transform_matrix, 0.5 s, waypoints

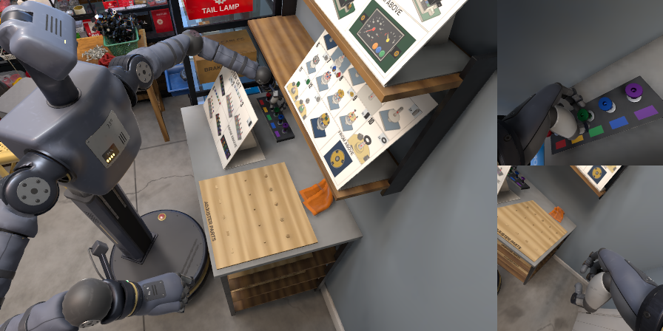R 441 -300 352, 0 0 -100, 76 65 0, 11, tips 17 28 107, 17 66 108, 6 43 74, -10 40 66, -21 39 60. L 450 651 65, -10 -9 -99, -73 -67 14, 30, tips 16 -25 124, 24 -69 125, 6 -69 125, -10 -40 66, -21 -39 60. Base. Camera 661 -401 1082, -19 55 -81, 95 31 -1
right matrix: -0.648 0.762 -0.003 0.441 0.762 0.648 0.004 -0.300 0.006 0.000 -1.000 0.352; gripper: 0.011; thumb: 0.017 0.028 0.107; index: 0.017 0.066 0.108; middle: 0.006 0.043 0.074; ring: -0.010 0.040 0.066; little: -0.021 0.039 0.060
left matrix: 0.673 -0.733 -0.101 0.450 -0.739 -0.667 -0.090 0.651 -0.001 0.135 -0.991 0.065; gripper: 0.030; thumb: 0.016 -0.025 0.124; index: 0.024 -0.069 0.125; middle: 0.006 -0.069 0.125; ring: -0.010 -0.040 0.066; little: -0.021 -0.039 0.060
base: 0.000 0.000 0.000

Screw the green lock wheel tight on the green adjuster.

right matrix: -0.648 0.762 -0.003 0.442 0.762 0.648 0.005 -0.300 0.006 0.000 -1.000 0.352; gripper: 0.012; middle: 0.006 0.043 0.072; little: -0.021 0.039 0.059
left matrix: 0.605 -0.789 -0.109 0.450 -0.796 -0.600 -0.080 0.651 -0.002 0.135 -0.991 0.065; gripper: 0.020; thumb: 0.015 -0.030 0.124; index: 0.024 -0.065 0.125; middle: 0.006 -0.064 0.125; ring: -0.010 -0.040 0.065; little: -0.021 -0.039 0.059
base: 0.000 0.000 0.001
